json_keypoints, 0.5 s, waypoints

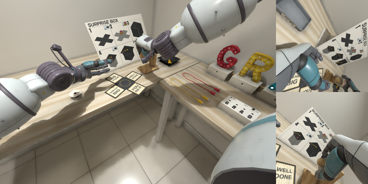R 734 -479 122, 46 -30 -84, 86 -7 50, 40, tips 21 17 153, 21 99 155, 9 54 93. L 762 -264 121, -10 -99 -4, -73 4 68, 78, tips 22 -9 153, 30 -107 154, 5 -108 154. Camera 242 -52 435, 57 -46 -69, -63 -78 0
{"right": {"points": [678.4, -443.5, 222.1, 707.9, -477.2, 106.9, 759.4, -481.6, 136.8], "thumb": [21.2, 16.8, 153.4], "index": [21.2, 99.4, 154.8], "middle": [8.5, 54.3, 92.7]}, "left": {"points": [773.3, -144.4, 125.9, 725.9, -261.6, 154.7, 797.7, -265.9, 87.6], "thumb": [21.8, -8.7, 152.9], "index": [29.6, -107.3, 154.3], "middle": [5.4, -107.6, 154.5]}}

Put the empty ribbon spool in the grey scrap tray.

{"right": {"points": [651.1, -421.6, 269.4, 680.2, -455.6, 154.1, 732.0, -460.5, 184.3], "thumb": [21.2, 16.6, 153.3], "index": [21.3, 99.0, 154.9], "middle": [8.5, 54.7, 92.4]}, "left": {"points": [794.9, -127.4, 173.8, 721.6, -230.2, 144.1, 807.5, -230.9, 96.7], "thumb": [21.8, -9.0, 152.9], "index": [29.5, -107.3, 154.3]}}
